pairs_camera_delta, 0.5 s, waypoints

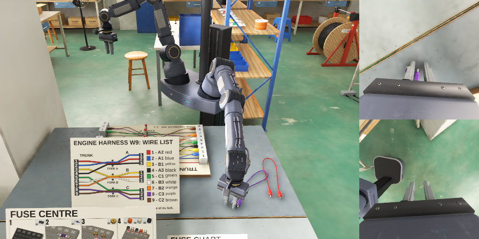R -445 -432 1750, 0 85 52, -87 -25 42, 23. L 205 339 1102, 0 85 52, -84 -28 46, 21. Base. Camera 878, 0 -85 -52

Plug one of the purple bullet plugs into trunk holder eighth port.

R: position x=+0 y=+0 z=+0 | L: position x=+6 y=-3 z=+5 rotation rx=-0.1 ry=+0.1 rz=+0.0 | base forward=+0 left=+0 turn_left=+0.0
